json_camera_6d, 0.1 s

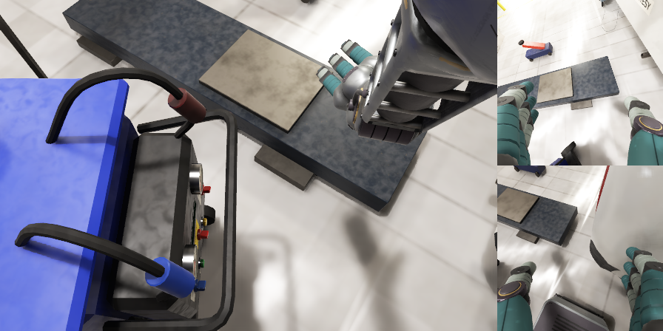R 804 226 747, 9 -16 98, 98 21 -6, 202, tips 0 -119 232, 37 116 235, 0 116 235, -37 116 235. L 278 -157 778, 27 -25 93, 72 70 -2, 202, tips 0 120 232, 37 -117 234, 0 -117 234, -37 -117 234. Camera 1598, 0 -45 -89
{"right": {"position": [0.804, 0.226, 0.747], "rotation": [0.196, -0.966, -0.171, 0.976, 0.208, -0.060], "gripper": 0.202, "thumb": [0.000, -0.119, 0.232], "index": [0.037, 0.116, 0.235], "middle": [0.000, 0.116, 0.235], "ring": [-0.037, 0.116, 0.235]}, "left": {"position": [0.278, -0.157, 0.778], "rotation": [0.644, -0.673, -0.365, 0.716, 0.698, -0.023], "gripper": 0.202, "thumb": [0.000, 0.120, 0.232], "index": [0.037, -0.117, 0.234], "middle": [0.000, -0.117, 0.234], "ring": [-0.037, -0.117, 0.234]}}

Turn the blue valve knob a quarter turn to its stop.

{"right": {"position": [0.804, 0.237, 0.770], "rotation": [0.197, -0.965, -0.172, 0.976, 0.209, -0.059], "gripper": 0.202, "thumb": [0.000, -0.119, 0.232], "index": [0.037, 0.116, 0.235], "middle": [0.000, 0.116, 0.235], "ring": [-0.037, 0.116, 0.235]}, "left": {"position": [0.279, -0.145, 0.801], "rotation": [0.643, -0.673, -0.366, 0.716, 0.698, -0.023], "gripper": 0.202, "thumb": [0.000, 0.120, 0.232], "index": [0.037, -0.117, 0.234], "middle": [0.000, -0.117, 0.234], "ring": [-0.037, -0.117, 0.234]}}
